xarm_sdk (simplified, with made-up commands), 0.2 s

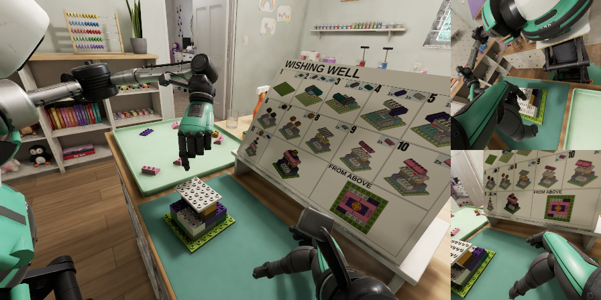R 463 -292 64, 0 70 -72, 100 0 0, 96, tips 15 -12 123, 21 106 124, 4 106 125, -13 107 122, -28 104 102. L 473 -15 129, 0 0 -100, 79 62 0, 38, tips 15 -10 124, 15 -84 125, 6 -43 75, -10 -40 66, -21 -39 60. Camera 222 -382 393, 63 62 -48, 72 -70 4
right.set_servo_cartesian([462.8, -291.7, 64.4, -179.8, -44.3, 89.9])
right.set_gripper_position(850)
right.move_thumb(15.0, -12.0, 123.1)
right.move_index(21.1, 105.7, 124.2)
right.move_middle(4.0, 106.2, 125.3)
right.move_ring(-12.5, 106.7, 121.6)
right.move_little(-28.1, 104.4, 102.2)
left.set_servo_cartesian([473.1, -15.5, 128.9, 179.9, 0.1, 128.3])
left.set_gripper_position(340)
left.move_thumb(14.9, -10.1, 124.2)
left.move_index(15.3, -83.7, 125.4)
left.move_middle(6.0, -43.2, 74.6)
left.move_ring(-9.8, -40.0, 65.9)
left.move_little(-21.2, -39.0, 59.6)

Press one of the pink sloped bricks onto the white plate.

right.set_servo_cartesian([462.6, -291.6, 63.5, -179.7, -44.2, 89.8])
left.set_servo_cartesian([483.6, 4.9, 128.6, 180.0, 0.1, 138.1])
left.set_gripper_position(345)
left.move_thumb(14.6, -9.4, 124.6)
left.move_index(14.9, -83.7, 125.4)
left.move_middle(6.0, -43.2, 74.8)
left.move_ring(-9.8, -40.3, 65.8)
left.move_little(-21.0, -39.1, 59.6)
